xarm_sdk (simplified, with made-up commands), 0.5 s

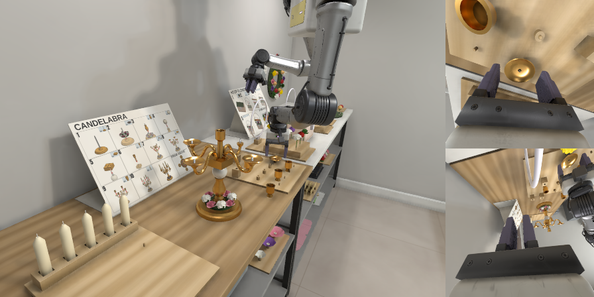R 222 -255 300, 28 49 -82, -86 50 0, 15. L 110 -31 54, 0 0 -100, 97 -22 0, 68. Base. Camera 333 1071 473, 1 -94 -34, -100 -2 2
right.set_servo_cartesian([222.0, -255.0, 300.5, 179.8, 34.8, -120.3])
right.set_gripper_position(132)
left.set_servo_cartesian([109.8, -30.7, 53.9, -179.9, 0.0, 77.0])
left.set_gripper_position(612)
base.move(0.0, 0.0, 0.0)

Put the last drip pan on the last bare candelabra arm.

right.set_servo_cartesian([221.8, -255.2, 300.3, 179.8, 34.8, -120.3])
left.set_servo_cartesian([109.7, -30.1, 32.3, -179.9, 0.0, 77.0])
